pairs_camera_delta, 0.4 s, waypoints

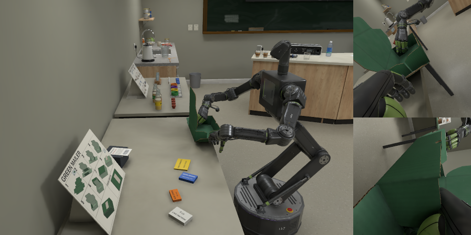R 146 53 1968, -61 77 20, 12 34 -93, 0, tips 14 34 122, 18 46 122, 5 46 125, -12 46 121, -28 86 110. L 240 167 1563, -3 81 59, 19 58 -79, 51, tips 15 -14 124, 21 -80 125, 4 -80 125, -13 -80 122, -27 -83 109. Base. Camera 1610, -1 -93 -38

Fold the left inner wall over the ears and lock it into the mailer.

R: position x=+3 y=+10 z=+6 rotation rx=+0.3 ry=+0.5 rz=-0.6 thumb thumb_x=+5 thumb_y=+25 thumb_z=-12 index index_x=+2 index_y=-10 index_z=-5 middle middle_x=+0 middle_y=-9 middle_z=-5 ring ring_x=+0 ring_y=-4 ring_z=-2 little little_x=+0 little_y=+2 little_z=-1 | L: position x=-8 y=-46 z=+28 rotation rx=+0.3 ry=-0.1 rz=+0.3 grip=+15 thumb thumb_x=+0 thumb_y=+8 thumb_z=+0 index index_x=+0 index_y=-7 index_z=+0 middle middle_x=+0 middle_y=-8 middle_z=+0 ring ring_x=+0 ring_y=-8 ring_z=+0 little little_x=+0 little_y=-4 little_z=+0 | base forward=+0 left=+0 turn_left=+0.0
